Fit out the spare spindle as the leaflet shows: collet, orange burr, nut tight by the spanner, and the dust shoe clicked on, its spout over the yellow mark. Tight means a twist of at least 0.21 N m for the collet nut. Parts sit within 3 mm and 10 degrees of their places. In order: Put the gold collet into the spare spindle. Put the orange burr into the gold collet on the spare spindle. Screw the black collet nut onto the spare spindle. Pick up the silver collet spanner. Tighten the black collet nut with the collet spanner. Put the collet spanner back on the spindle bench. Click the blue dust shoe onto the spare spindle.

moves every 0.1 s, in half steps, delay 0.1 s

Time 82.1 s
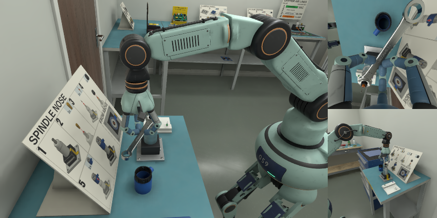C533 R487601374506600497405507529010t500476633i507504632m494504632e568526394

R500500489500498500500
R500500483
R501500480
R499498481
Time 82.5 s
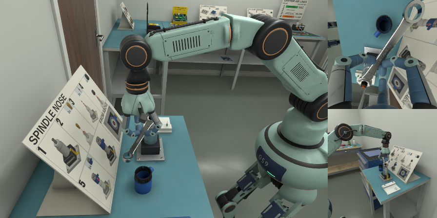C533 R488601372506600497404507527010t500476633i507504632m494505632e568527393

R499498481
R502500478
R505500474500498500500
R513502473501496502500
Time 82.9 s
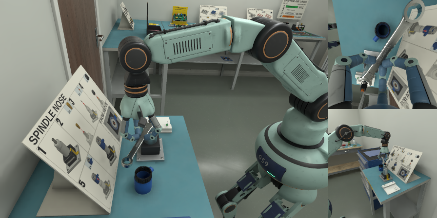C533 R488601367506600497404506526010t500476633i507504632m494504632e568528391

R532506483501492504500
R552506495502488506500
R560510505502486506500
R561516513502484506500
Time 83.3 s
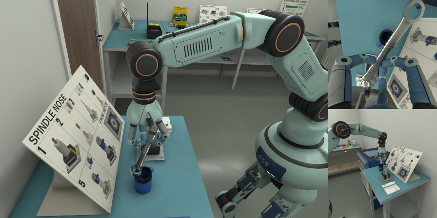C533 R494602363503600498402504521010t500476633i507504632m494504632e574521389

R557522521502482506500
R552524529501480504500
R546528536501480502500
R542532542501482502500
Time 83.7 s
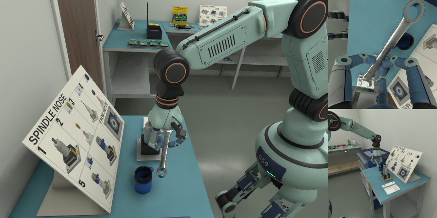C533 R507607368499600500400499507010t500476633i507504632m494504632e584510392

R538534541501484502500
R537538539499484503500
R531548531501486502500
R521556522500492500500
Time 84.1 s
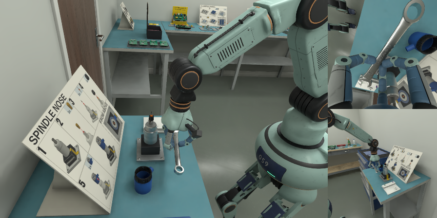C533 R516615377497600499400497493010t500476633i507504632m494504632e589506396

R511560511
R504558505500500500500
R501546502
R500530500
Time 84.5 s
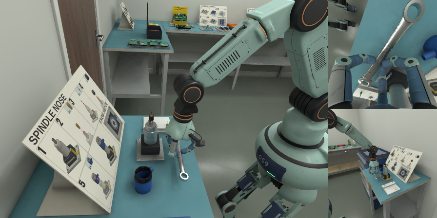C533 R519628380497600499401497490010t500476633i507504632m494504632e586508395

R500516500
hold
hold
hold
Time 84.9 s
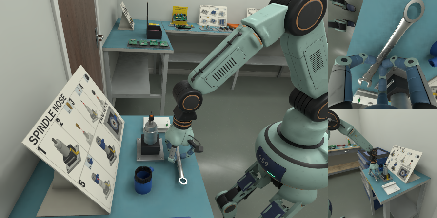C533 R519632380497600499401497490010t500476633i507504632m494504632e583510395

R500504500
R500508500
R500510500
R500510500
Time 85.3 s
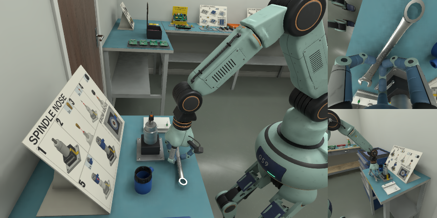C533 R519633380497600499401497490010t500476633i507504632m494504632e583511395

hold
hold
hold
R500500500i498499498m501498498
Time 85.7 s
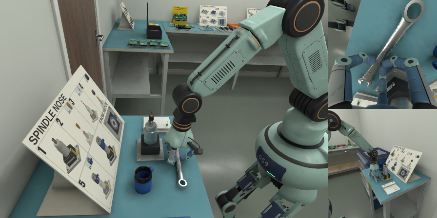C533 R519634380497600499401497490010t500476633i507504632m494504632e582511395

Rt500501499i506503500m494503500
Rt500498500i514507501m486507501
Rt500496500i516509501m483509501
Rt500496500
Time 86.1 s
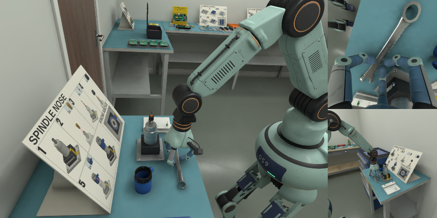C533 R519634380497600499401497490022t500476633i514508632m486508632e582511395

hold
hold
Ri501500500
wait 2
R500492500
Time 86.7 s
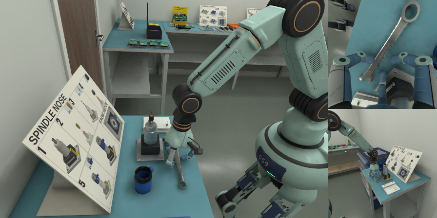C533 R519634380497600499401497490038t500473633i523514633m476514633e582511395

R500480500
R502468499
R502456499
R500462500
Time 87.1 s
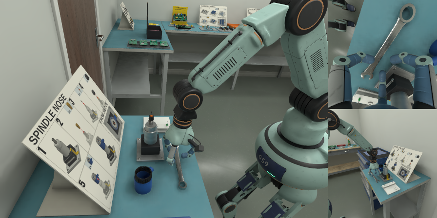C533 R519630380497600499401497490038t500473633i523513633m476514633e584509395

R500482500
hold
hold
hold
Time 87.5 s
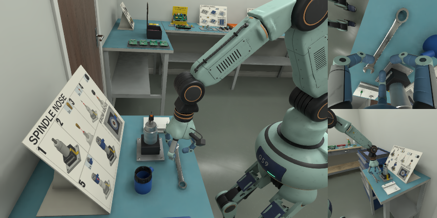C533 R519625380497600499401497490038t500473633i523513633m476514633e587507396

R497460493t500494503i510506508m490505508
R490426480t500487511i515509513m485508514
R476436456501502497500t500482513i515509512m486508512
R459468432502504493500
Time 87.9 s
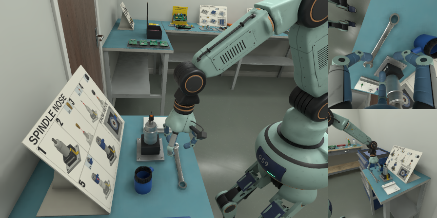C533 R517615376497600499401497490061t500464640i534520643m465520643e590505396

R440488424
R430498431499502498500
R426500437499502498500
R429500444500502500500
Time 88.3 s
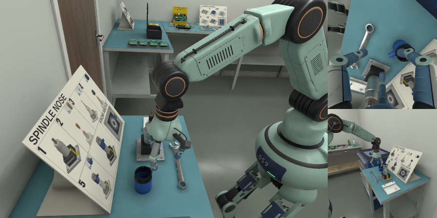C533 R504612361500600500400500492076t500454646i540523647m460523646e581514389

R442502456498502501500
R461502470
R480500486
hold
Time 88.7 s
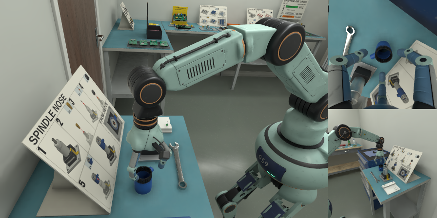C533 R493613352501600500400501494076t500454646i540523647m460523646e571527384

hold
hold
R498520501
R499540503
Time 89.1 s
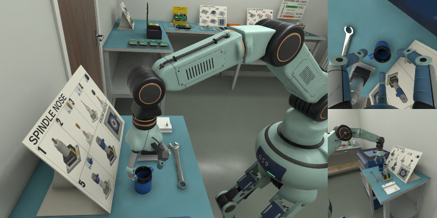C533 R492613352500600499400500493076t500454646i540523647m460523646e571527383

R501546502
R500544500
R500544500
R500544500501502502500
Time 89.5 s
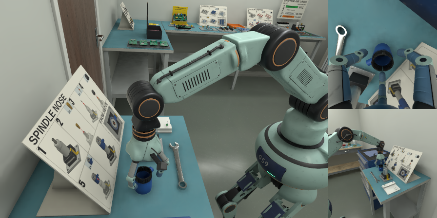C533 R492623353501600500400501493076t500454646i540523647m460523646e569530383

R500540500
R500532500500500500500
R500518500
hold
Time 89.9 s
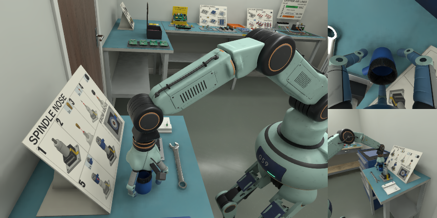C533 R492631353500600500400500494076t500454646i540523647m460523646e567533382

hold
hold
Rt500505498i496497497m504498497
hold
Rt500506495i495497495m506497494
